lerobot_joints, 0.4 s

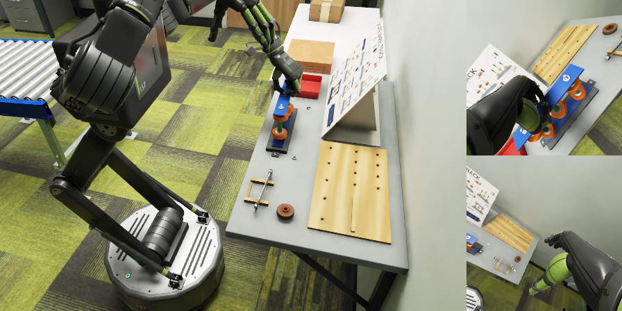R joints 126 37 -70 101 -87 109 -115, 405 -134 1282, 0 0 -100, 100 0 0, 96, tips 15 -12 123, 21 106 124, 4 106 125, -13 107 122, -28 104 102. L joints 114 61 -123 122 64 -48 53, 461 210 942, 0 0 -100, -94 34 0, 3, tips 18 -33 106, 18 -58 107, 7 -43 73, -10 -40 65, -21 -39 58. Torso joints 399. Base. Camera 595 -816 1599, -22 71 -67, 96 27 -3
{"right_j1.pos": 126.3, "right_j2.pos": 36.5, "right_j3.pos": -70.2, "right_j4.pos": 101.4, "right_j5.pos": -86.6, "right_j6.pos": 109.1, "right_j7.pos": -114.6, "right_grip.pos": 100, "right_thumb_x.pos": 15.0, "right_thumb_y.pos": -12.0, "right_thumb_z.pos": 123.1, "right_index_x.pos": 21.1, "right_index_y.pos": 105.6, "right_index_z.pos": 124.2, "right_middle_x.pos": 4.0, "right_middle_y.pos": 106.2, "right_middle_z.pos": 125.3, "right_ring_x.pos": -12.5, "right_ring_y.pos": 106.7, "right_ring_z.pos": 121.6, "right_little_x.pos": -28.1, "right_little_y.pos": 104.4, "right_little_z.pos": 102.2, "left_j1.pos": 114.1, "left_j2.pos": 60.8, "left_j3.pos": -122.8, "left_j4.pos": 122.4, "left_j5.pos": 63.9, "left_j6.pos": -47.6, "left_j7.pos": 53.0, "left_grip.pos": 3, "left_thumb_x.pos": 17.7, "left_thumb_y.pos": -33.1, "left_thumb_z.pos": 106.4, "left_index_x.pos": 18.4, "left_index_y.pos": -57.9, "left_index_z.pos": 107.4, "left_middle_x.pos": 6.6, "left_middle_y.pos": -43.4, "left_middle_z.pos": 72.6, "left_ring_x.pos": -9.7, "left_ring_y.pos": -40.1, "left_ring_z.pos": 64.5, "left_little_x.pos": -21.3, "left_little_y.pos": -39.0, "left_little_z.pos": 58.4, "t1.pos": 398.8, "forward.pos": 0.0, "left.pos": 0.0, "turn_left.pos": 0.0}

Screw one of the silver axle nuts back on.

{"right_j1.pos": 126.3, "right_j2.pos": 36.5, "right_j3.pos": -70.2, "right_j4.pos": 101.4, "right_j5.pos": -86.6, "right_j6.pos": 109.1, "right_j7.pos": -114.6, "right_grip.pos": 100, "right_thumb_x.pos": 14.9, "right_thumb_y.pos": -11.9, "right_thumb_z.pos": 123.1, "right_index_x.pos": 21.1, "right_index_y.pos": 105.6, "right_index_z.pos": 124.2, "right_middle_x.pos": 3.9, "right_middle_y.pos": 106.2, "right_middle_z.pos": 125.3, "right_ring_x.pos": -12.6, "right_ring_y.pos": 106.7, "right_ring_z.pos": 121.6, "right_little_x.pos": -28.2, "right_little_y.pos": 104.3, "right_little_z.pos": 102.2, "left_j1.pos": 114.2, "left_j2.pos": 61.1, "left_j3.pos": -123.0, "left_j4.pos": 122.0, "left_j5.pos": 65.4, "left_j6.pos": -46.4, "left_j7.pos": 49.8, "left_grip.pos": 0, "left_thumb_x.pos": 18.6, "left_thumb_y.pos": -40.0, "left_thumb_z.pos": 102.6, "left_index_x.pos": 19.4, "left_index_y.pos": -52.0, "left_index_z.pos": 103.6, "left_middle_x.pos": 6.6, "left_middle_y.pos": -43.5, "left_middle_z.pos": 69.0, "left_ring_x.pos": -9.7, "left_ring_y.pos": -40.5, "left_ring_z.pos": 60.9, "left_little_x.pos": -20.5, "left_little_y.pos": -40.1, "left_little_z.pos": 55.2, "t1.pos": 398.8, "forward.pos": 0.0, "left.pos": 0.0, "turn_left.pos": 0.0}
